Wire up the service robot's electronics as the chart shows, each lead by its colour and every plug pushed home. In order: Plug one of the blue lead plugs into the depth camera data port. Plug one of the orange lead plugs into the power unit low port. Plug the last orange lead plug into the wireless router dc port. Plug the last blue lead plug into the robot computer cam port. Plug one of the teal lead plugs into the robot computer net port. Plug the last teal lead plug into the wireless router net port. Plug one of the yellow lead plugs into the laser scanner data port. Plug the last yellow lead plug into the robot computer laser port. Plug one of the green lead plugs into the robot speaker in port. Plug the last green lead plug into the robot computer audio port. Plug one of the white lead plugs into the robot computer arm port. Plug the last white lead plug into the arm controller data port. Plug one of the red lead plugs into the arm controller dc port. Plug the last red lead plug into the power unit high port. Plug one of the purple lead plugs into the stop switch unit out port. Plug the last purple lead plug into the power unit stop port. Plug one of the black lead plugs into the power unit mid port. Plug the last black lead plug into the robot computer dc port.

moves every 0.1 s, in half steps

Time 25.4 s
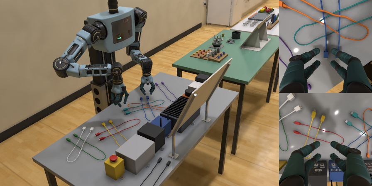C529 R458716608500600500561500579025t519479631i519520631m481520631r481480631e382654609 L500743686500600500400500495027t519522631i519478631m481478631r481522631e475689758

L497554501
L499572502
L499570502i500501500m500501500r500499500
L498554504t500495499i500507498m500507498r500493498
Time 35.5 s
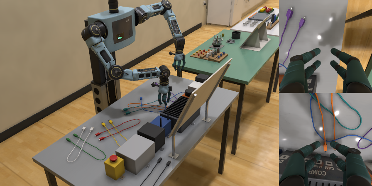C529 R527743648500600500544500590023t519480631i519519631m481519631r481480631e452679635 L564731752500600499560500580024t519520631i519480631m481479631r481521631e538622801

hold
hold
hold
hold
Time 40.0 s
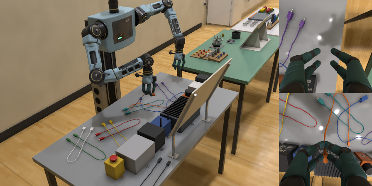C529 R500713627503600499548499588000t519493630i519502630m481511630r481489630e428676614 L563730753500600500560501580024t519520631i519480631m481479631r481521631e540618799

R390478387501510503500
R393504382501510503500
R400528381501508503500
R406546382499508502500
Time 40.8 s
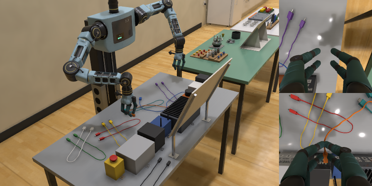C529 R470726588501600500556499583000t519493630i519502630m481511630r481489630e396658603 L563730753500600500560500580024t519520631i519480631m481479631r481521631e540618799

R428582388498508499500
R435582391
R453580400496506500500
R474578410496506500500
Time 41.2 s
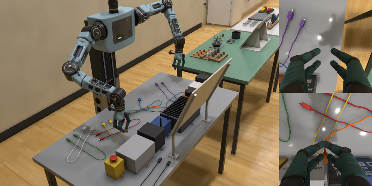C529 R461740570501600500559499581000t519493630i519502630m481511630r481489630e395658604 L563730753500600500560500580024t519520631i519480631m481479631r481521631e540618799

R500570427
R519558447498502499500
R521536470
hold
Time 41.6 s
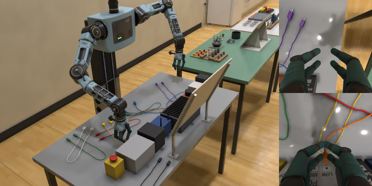C529 R463749561502600500560499580000t519493630i519502630m481511630r481489630e404664604 L563730753500600500560500580024t519520631i519480631m481479631r481521631e540618799

hold
R502500501
hold
hold
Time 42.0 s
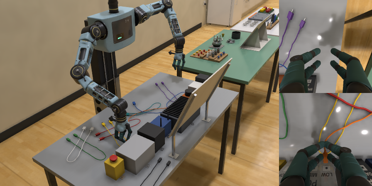C529 R463749561502600499560500580000t519493630i519502630m481511630r481489630e406665605 L563730753500600500560500580024t519520631i519480631m481479631r481521631e540618799

hold
hold
hold
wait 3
R508500497502504505500
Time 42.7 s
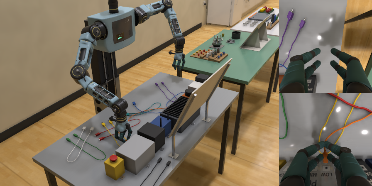C529 R463749561502600499560500580000t519493630i519502630m481511630r481489630e406665605 L563730753500600500560500580024t519520631i519480631m481479631r481521631e540618799

R516498494506508510500
R521498493
R520496490
R516496490501502503500
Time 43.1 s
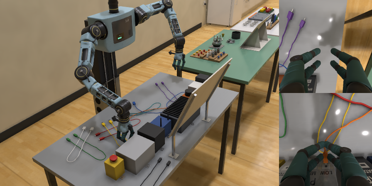C529 R466749560498600502563500578000t519493630i519502630m481511630r481489630e412666604 L563730753500600500560500580024t519520631i519480631m481479631r481521631e540618799

R511498490
R510498494
R510498494
hold
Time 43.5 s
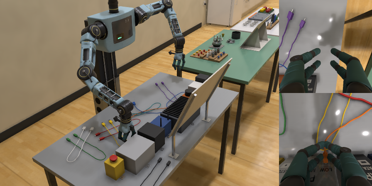C529 R468749559497600502563500577000t519493630i519502630m481511630r481489630e416666604 L563730753500600500560500580024t519520631i519480631m481479631r481521631e540618799

hold
hold
hold
hold
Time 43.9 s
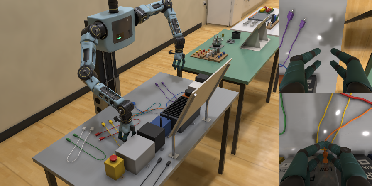C529 R468749559496600502563501577000t519493630i519502630m481511630r481489630e416666604 L563730753500600500560500580024t519520631i519480631m481479631r481521631e540618799

R504500495
R507500495
R511498492
R514498489
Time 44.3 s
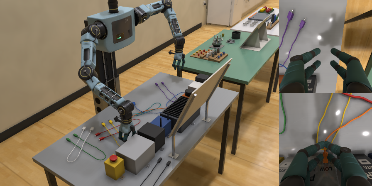C529 R468749558496600502563501577000t519493630i519502630m481511630r481489630e417666604 L563730753500600500560500580024t519520631i519480631m481479631r481521631e540618799

R516498490
R513498491
R504498495
R494500504
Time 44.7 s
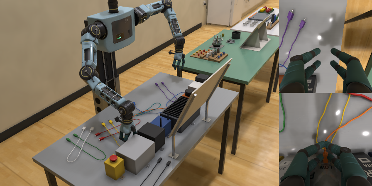C529 R469749558496600502563501577000t519493630i519502630m481511630r481489630e419666604 L563730753500600500560500580024t519520631i519480631m481479631r481521631e540618799

R490498506
hold
hold
hold
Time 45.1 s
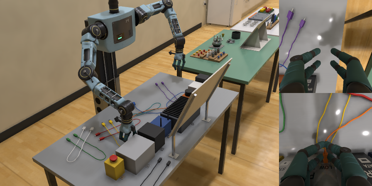C529 R469749558497600502563500577000t519493630i519502630m481511630r481489630e417666604 L564730753500600500560500580024t519520631i519480631m481479631r481521631e540618799

hold
R496500505t499525484i500466470m500464474r500537473
R496500503t499511493i500483486m500479488r500522487
Rt500495500i500507499m500500499r500501499
R497498501t500488502i500517501m500508501r500493501
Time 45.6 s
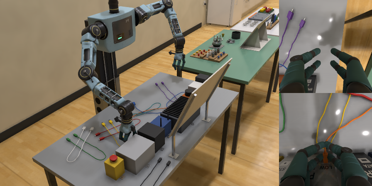C529 R469749558497600502563500577000t518492629i519504629m481512630r481488630e417666604 L563730753500600500560500580024t519520631i519480631m481479631r481521631e540618799

Ri500518502m500509501r500492501
R498492504i500513502m500508502r500492501
R495470511497496496500i500505501m500504501r500496501
R494446526496490494500t500499500i500501500m500501500r500499500
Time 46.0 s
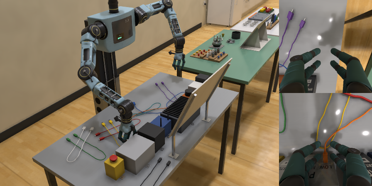C529 R469747558497600502563500578022t519481631i519519631m481520631r481480631e415666604 L563730753500600500560500580024t519520631i519480631m481479631r481521631e540618799

R514446562496480494500m500499500r500501500
R542460602498472495500r500501500
R568478630501468498500
R584490640503468499500
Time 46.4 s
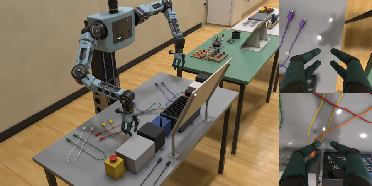C529 R474740572500600499552501585022t519481631i519519631m481519631r481481631e408665604 L563730753500600500560500580024t519520631i519480631m481479631r481521631e540618799

R591498644502468501500
R593502644502466501500
R593502644501466498500
R593500643501466498500
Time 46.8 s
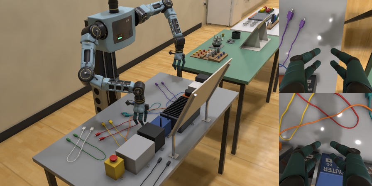C529 R490740595500600500535500594022t519481631i519519631m481519631r481481631e416670608 L563730753500600500560500580024t519520631i519480631m481479631r481521631e540618799

R592500642501468498500
R592500642501468498500
R593500640501468498500
R591500635500468500500
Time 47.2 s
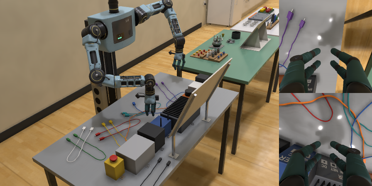C529 R505741619500600500517500599022t519481631i519519631m481519631r481481631e429676615 L563730753500600500560500580024t519520631i519480631m481479631r481521631e540618799

R581500612500472500500
R566500585500478500500
R540500550501486498500
R519498525
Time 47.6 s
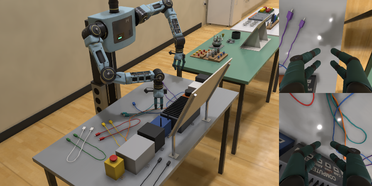C529 R518741634499600500503500600022t519481631i519519631m481519631r481481631e442677622 L564730753500600500560500580024t519520631i519480631m481479631r481521631e540618799

hold
hold
hold
hold
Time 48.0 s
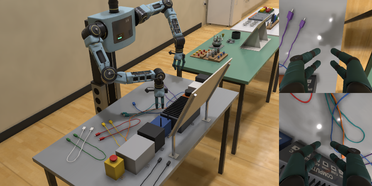C529 R518741635500600500502500600022t519481631i519519631m481519631r481481631e443677622 L563730753500600500560500580024t519520631i519480631m481479631r481521631e540618799

B500504500
B499514500
B497528500
B496538500
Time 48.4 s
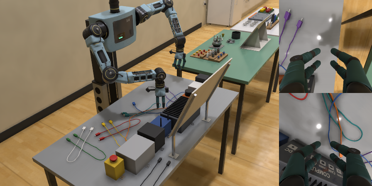C529 R521741639501600501502499600022t519481631i519519631m481519631r481481631e446677628 L566730757500600500560500580024t519520631i519480631m481479631r481521631e543618804

B496541501
B497537501
B498527500
B499512500
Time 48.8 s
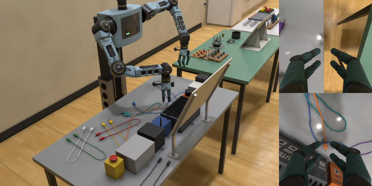C529 R531741656500600499502501600022t519481631i519519631m481519631r481481631e455677641 L576731774499600499560501580024t519520631i519480631m481479631r481521631e551618818

hold
hold
hold
L503502508500500500500
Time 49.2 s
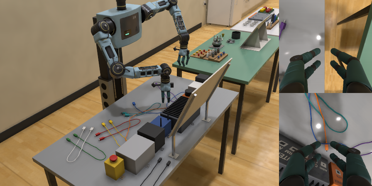C529 R530741653500600500502500600022t519481631i519519631m481519631r481481631e455677641 L574730771500600500560500580024t519520631i519480631m481479631r481521631e552618818

hold
hold
hold
hold
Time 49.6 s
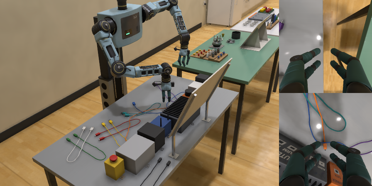C529 R531741655500600500502500600022t519481631i519519631m481519631r481481631e455677641 L576730773500600500560500580024t519520631i519480631m481479631r481521631e552618818

L495498497
hold
hold
hold
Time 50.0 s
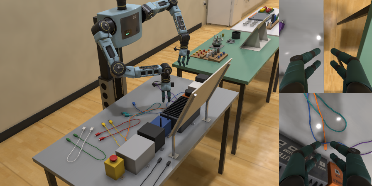C529 R530741655500600500502500600022t519481631i519519631m481519631r481481631e455677641 L575730772500600500560500580024t519520631i519480631m481479631r481521631e551619818

hold
hold
hold
hold
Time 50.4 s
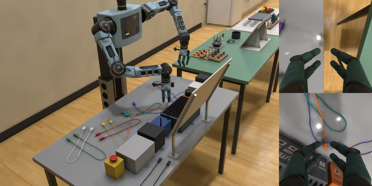C529 R530741654500600500502500600022t519481631i519519631m481519631r481481631e455677641 L575730772500600500560500580024t519520631i519480631m481479631r481521631e551619818

hold
R509512500500506487500t500499500i500501500m500501500r500499500
R521524497499512471500
R534540494498520454500
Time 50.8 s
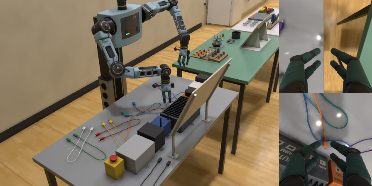C529 R533744654509600499506500600024t519480631i519520631m481520631r481480631e454678642 L575730772500600500560500580024t519520631i519480631m481479631r481521631e551619818

R538552494495522446500
R531560495495518455500
R519560498496510471500
R508546502
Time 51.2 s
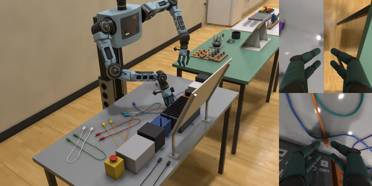C529 R539753654530595495515500599024t519480631i519520631m481520631r481480631e449681644 L575730772500600500560500580024t519520631i519480631m481479631r481521631e551619818

R502530501
R494516499501496503500
R487508500501492512500
R479506501502484523500
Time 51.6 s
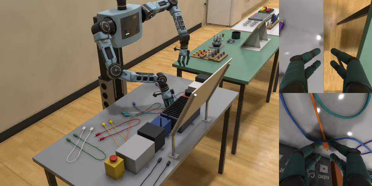C529 R538756654528596496513500599023t518480631i519520631m481520631r481480631e449681645 L575730772500600500560500580024t519520631i519480631m481479631r481521631e551619818

R472506502502480532500
R466506501502480537500
R462506500502482537500
R464506501502486532500
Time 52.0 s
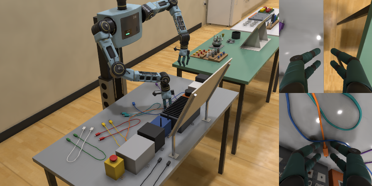C529 R533757654509600499502500600023t518480631i519520631m481520631r481480631e454679645 L575730772500600500560500580024t519520631i519480631m481479631r481521631e551619818

R471506500501490525500i500499500m500498499r500502499
R479504501t500506498i500491498m500490497r500510497
R488504501t500512495i500481493m500480492r500520492
Rt500522490i500468483m500468483r500532483
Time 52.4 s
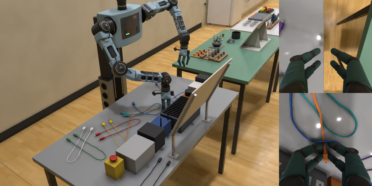C529 R530758654500600500499500600004t518489628i519509628m481512629r481488629e457679646 L575730772500600500560500580024t519520631i519480631m481479631r481521631e551619818

R496496498t500523489i500467479m500467479r500533479
R496468498t500512495i500482490m500473485r500526485
R493438497t500506499i500491496m500481492r500518492
R476412484500506500500m500482492
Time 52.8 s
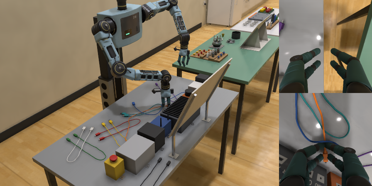C529 R530753654501600500499500600000t518493627i519504626m481511629r481488629e456678644 L575730772500600500560500580024t519520631i519480631m481479631r481521631e551619818

R451402468500514500500t500509497i500486493m500477489r500523489
R420410444500526500500t500513494i500481489m500472485r500528485
R393428427501534503500t500516491i500477485m500468480r500532480
R378450408501540503500t500518489i500473481m500464476r500536476
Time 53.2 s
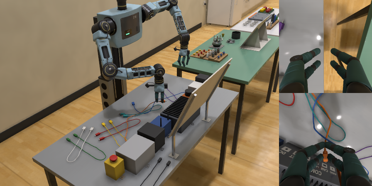C529 R517738645501600500513500599000t518494628i519504627m481511630r481488629e443676635 L575730772500600500560500580024t519520631i519480631m481479631r481521631e551619818

R372466396501544503500t500521487i500470477m500461471r500539472
R377486386501546503500t500522486i500469475m500460469r500540469
R386502377499546502500
R401520368499546502500
